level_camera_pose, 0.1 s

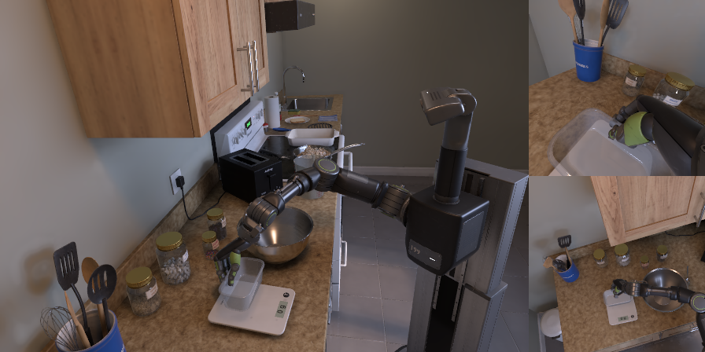R -150 652 749, 1 88 -47, -98 9 15, 0, tips 16 44 112, 25 59 112, 7 57 114, -11 55 111, -28 55 98. Camera 756, -3 41 91, 100 7 0
R463663437501588453402509515000t500500500i500500500m500500500r500500500l500500500

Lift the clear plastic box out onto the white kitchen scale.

R462665437501588452402509515000t504522490i498490496m499492497r500496498l500502500
